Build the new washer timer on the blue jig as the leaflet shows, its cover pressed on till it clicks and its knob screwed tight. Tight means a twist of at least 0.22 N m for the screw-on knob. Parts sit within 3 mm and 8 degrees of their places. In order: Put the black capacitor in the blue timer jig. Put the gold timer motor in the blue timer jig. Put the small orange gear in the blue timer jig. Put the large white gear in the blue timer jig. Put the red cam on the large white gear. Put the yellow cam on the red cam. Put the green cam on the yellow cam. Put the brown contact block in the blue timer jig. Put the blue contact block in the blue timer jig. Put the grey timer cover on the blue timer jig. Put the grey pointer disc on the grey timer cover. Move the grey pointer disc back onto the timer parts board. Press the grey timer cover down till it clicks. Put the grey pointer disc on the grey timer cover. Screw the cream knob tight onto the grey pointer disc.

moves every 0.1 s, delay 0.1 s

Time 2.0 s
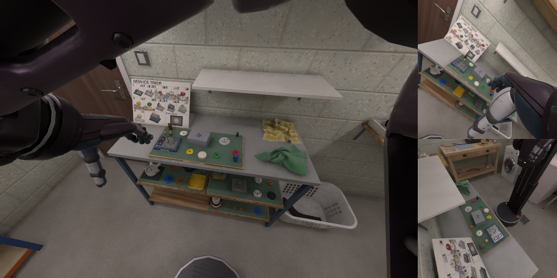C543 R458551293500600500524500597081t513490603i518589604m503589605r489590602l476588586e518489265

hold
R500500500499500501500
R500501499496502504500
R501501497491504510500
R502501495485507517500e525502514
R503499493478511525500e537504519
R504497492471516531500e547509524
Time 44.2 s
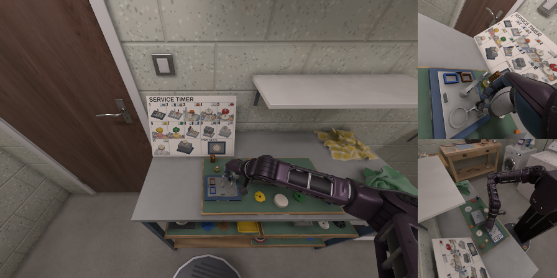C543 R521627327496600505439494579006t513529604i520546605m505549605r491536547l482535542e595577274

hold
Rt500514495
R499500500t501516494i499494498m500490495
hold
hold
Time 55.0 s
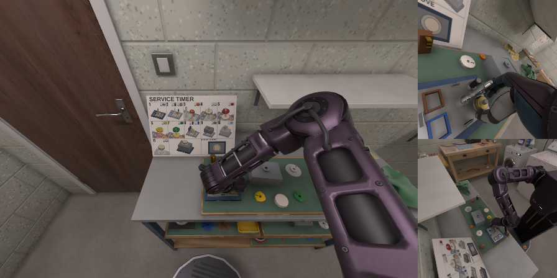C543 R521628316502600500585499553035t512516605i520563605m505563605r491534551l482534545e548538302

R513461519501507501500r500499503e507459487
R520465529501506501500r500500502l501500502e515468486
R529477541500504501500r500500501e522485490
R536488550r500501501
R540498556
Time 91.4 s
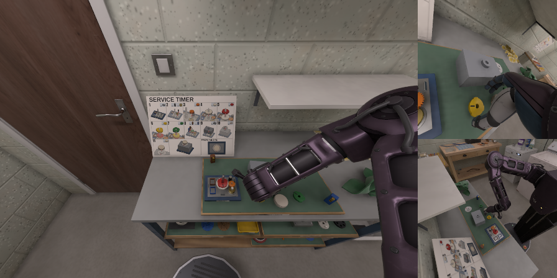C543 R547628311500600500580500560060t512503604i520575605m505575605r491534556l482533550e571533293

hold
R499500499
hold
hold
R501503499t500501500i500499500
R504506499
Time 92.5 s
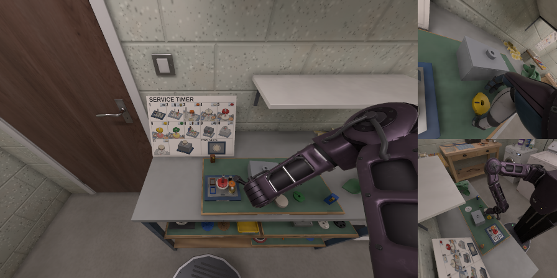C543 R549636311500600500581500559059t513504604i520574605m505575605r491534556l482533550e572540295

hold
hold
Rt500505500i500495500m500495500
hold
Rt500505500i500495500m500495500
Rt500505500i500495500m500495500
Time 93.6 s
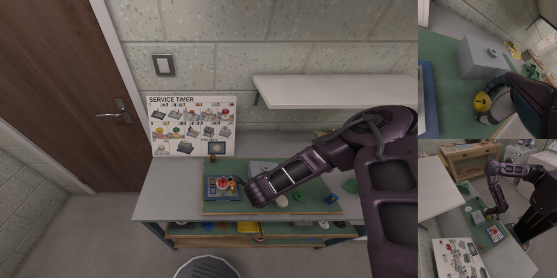C543 R550636311500600500581500559040t513513604i520565605m505566605r491534556l482533550e573541295

Rt500499500i500499500m500495500
Rt500505499i500497499m500498499
Rt501516497i499492498m500494498r500500498l500500498
Rt502527493i499488497m500491496l501500498
Rt502528492i498487497m500489496r500500497
R499500499i498486497m500487496l501501498
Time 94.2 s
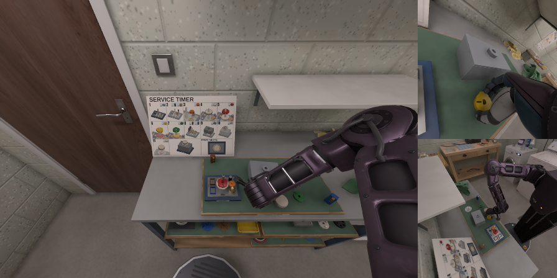C543 R550637311500600500581500559034t513515604i520562605m505562605r492534554l482533549e573541295

R499501499r500500498l501500498
R499502499r500500498
Rr500500498l500500498
hold
Rt503526493r500500498l500500498
hold
R499501499500499500500r500501498l500501498
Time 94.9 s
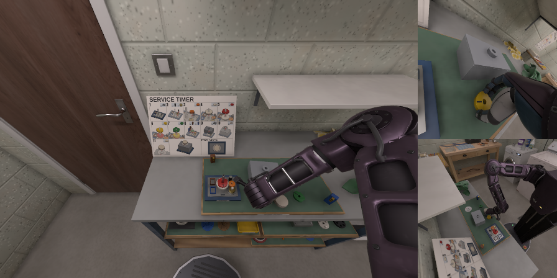C543 R550637311500600500581500559034t512516604i520562605m506562605r492533550l482533545e573541295

R499497499500496500500
R499491500500491500500
R499478500500482499500e514482488
R498467500500473499500m499487496r500501499l500501499e525474479
R498458499500463500500e539469465
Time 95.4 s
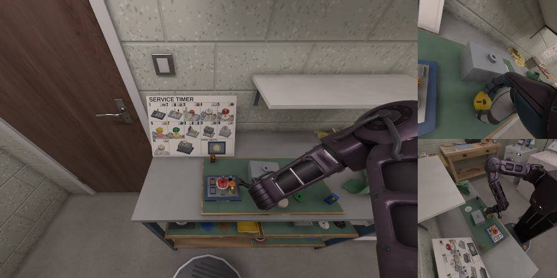C543 R550633311500600500573500568034t513516604i520562605m506562605r492534548l482534543e575538293

R497454499500455500500e548469452
R490453501500450500500e549477445
R481454504500448500500t502527492r499501499e542485447
R467462508500448500500e526495466
R454471512500448500500e510501488
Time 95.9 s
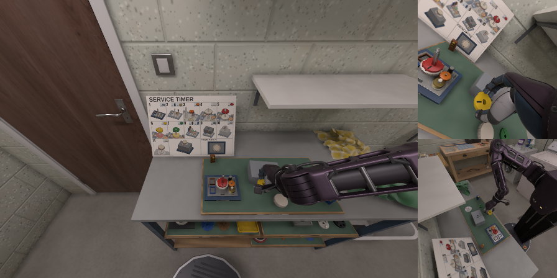C543 R545611312501600500502500600033t513516604i520561605m505562605r491536547l482535542e594526273

R442483516500448500500e493506513
R437493518499451501500e480508528
R441498517500457501500e473507533
R449500513500465502500e473504529
R464502508500476502500e477503522
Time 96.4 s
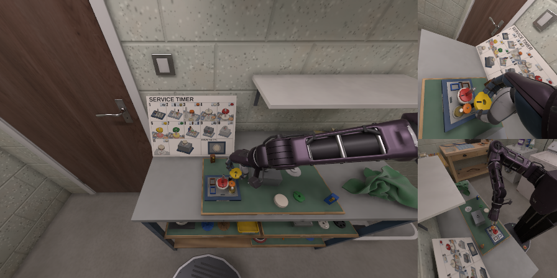C543 R520605319502600500430501572033t513516604i520561605m505562605r491536547l482535542e590527277

R477505505500485501500e486506515
R489508502500493501500e496510508
R496509501e502514504
R499507500e503512502
R499504499e502507501
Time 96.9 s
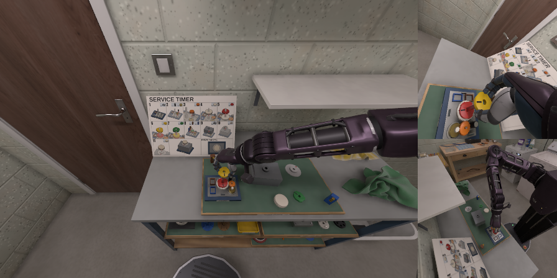C543 R512607321500600500418500558033t513516604i520561605m505562605r491536547l482535542e584530284

R498502499e500503501
Re499502501
hold
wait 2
R499500498500499499500
R498502497
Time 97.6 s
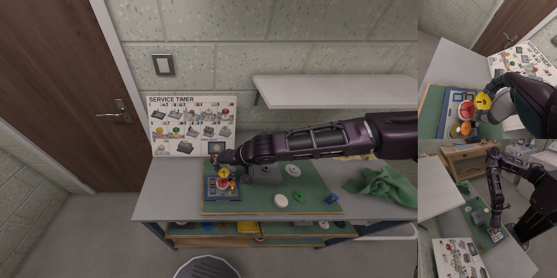C543 R512608321500600500418500558033t513516604i520561605m505562605r491536547l482535542e585532285

R498504498500499500500t501527492
R499506499
R500506500
R499506500
R498506500
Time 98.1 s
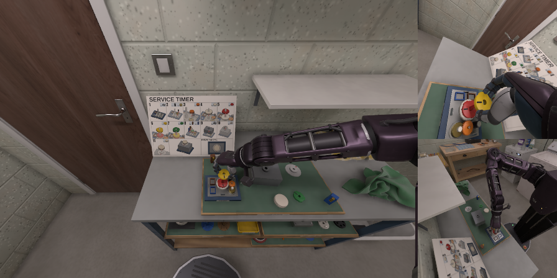C543 R512610321500600500418500557033t512516604i520561605m505562605r491536547l482535542e585533285

R498506500
R499506499
R499505499
hold
hold
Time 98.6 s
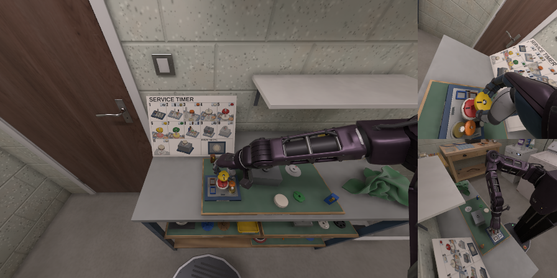C543 R512613321500600500418500557033t512516604i520561605m505562605r491536547l482535542e585536286

hold
R499503499
R499509499
R499518500
R499525499
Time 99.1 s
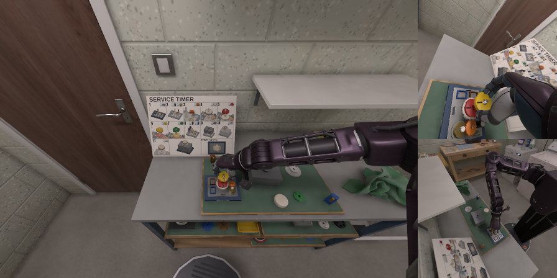C543 R512614321500600500418500557033t512516604i520561605m505562605r491536547l482535542e585538286

R499523499
R499516499
R499508499
hold
hold
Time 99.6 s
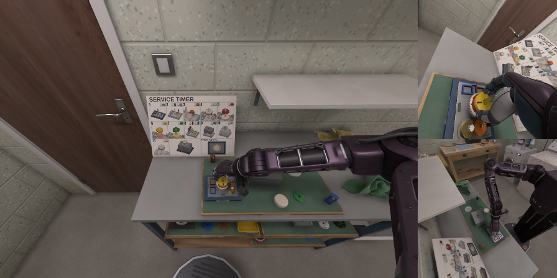C543 R512624320500600500418500557033t511516604i520561605m505562605r491536547l482535542e586546287

hold
R499499500t502514497i499493499m500493498
Rt500499500i500499500m500499500
Rt500498500i500502500m500502500
R499499499t500496500i500504500m500504500
Rt500491500i500510500m500511500r500500501l500500501
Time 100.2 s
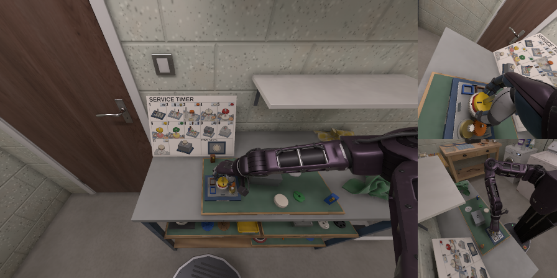C543 R512624321500600500418500557037t512514604i520563605m505563605r491536547l482535542e586546287

R499498499t501488500i500513500m500513500r501497503l500498504
R499494500500504500500t501492500i500509500m501508500r500498505l500499503
R499487500500510500500r500499503l501498505
R498474499500519500500r500500502
R499463499500529499500r500500502l501499503e503493496
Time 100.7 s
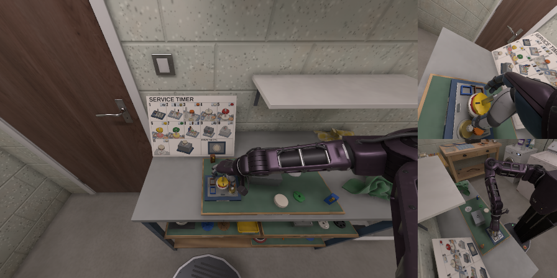C543 R512622321500600500421500561060t512503604i520575606m505575605r491534551l482534546e587546287

R501462499500539499500t500501500e499491500
R506469498500547499500r500500502l500500501e493492505
R518481497501551500500r500500502l500500501e491489505
R532491496501553500500e489474503
R548497494500553499500r500500502e490459497
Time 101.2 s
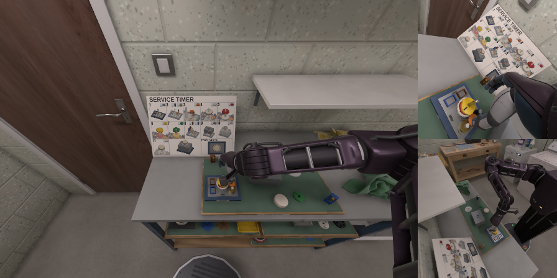C543 R515607320500600500473500596059t513503604i520575606m506575605r492534554l482533549e586543287

R561499493500554499500e491450491
R570500491500554499500e492449485
R575499491500555499500e495456482
R576499491500555499500e503470481
R576500491499554499500e514489481
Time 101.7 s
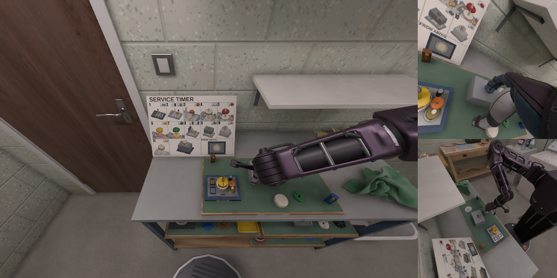C543 R544606317499600501556500583059t513504604i520575606m506575605r492534556l482533550e583523282

R575508491499553499500e515498485
R573517491499552499500e515508490
R564529492499546499500e517523496
R552538493499538499500e519535500
R537544494499527499500e514539505
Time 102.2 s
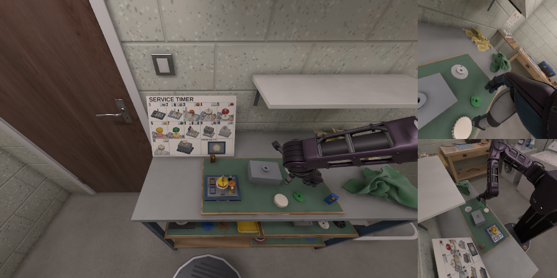C543 R575610313499600501598500519059t513504604i520575606m506575605r492534556l482533550e590523275

R523541496500517499500
R510531498500508499500
R503520499
R499509499
R499503499
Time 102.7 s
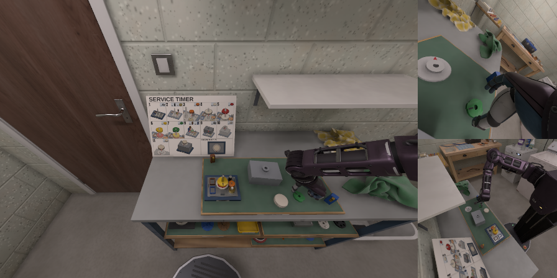C543 R589628311500600499599500485059t513504604i520575606m506575605r492534556l482533550e594537278

hold
hold
R498503499i500499500
R497507499501500500500
R496513499
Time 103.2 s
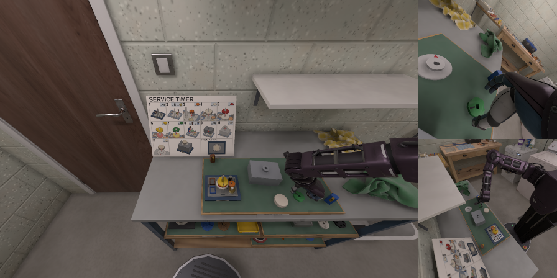C543 R589630311500600500599500485059t513504604i520575605m506575605r492534556l482533550e594538278

R496517499
R497514499
R498508499
R499503499
R499501499
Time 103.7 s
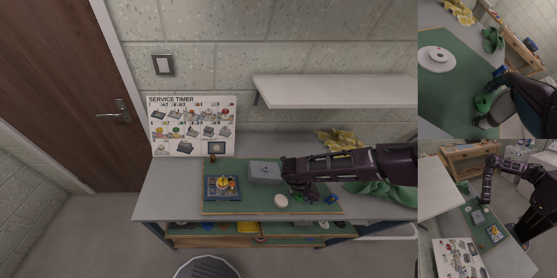C543 R588636311500600500599500485059t513504604i520574605m506575605r492534556l482533550e593542280

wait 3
R499500499
hold
hold
Rt500506500i500496500m500495500
hold
Ri500496500
Rt500505500i500496500m500495500
Rt500505500i500495500m500495500
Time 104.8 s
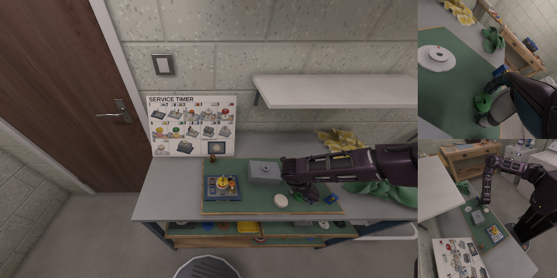C543 R588636311500600500599500485051t513508604i520571605m506573605r492534556l482533550e593543280

Ri500495500
Rt500504500i500495500m500495500
Rt500504500i500495500m500495500
R499500500i500495500m500495500
Rt500499500i500499500m500495500
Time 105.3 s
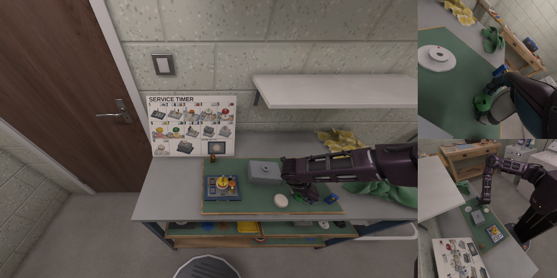C543 R588636311500600500599500485039t513514604i520564606m506567605r492534556l482533550e593543280

Rm500495500
Rm500498500
R499501500t501511499i500494499m499496499r500500499
R499502500t502521496i499489498m499491497r500500497l500500498
Rt502529492i499485496m499487495l501500498
R499502499m500488496
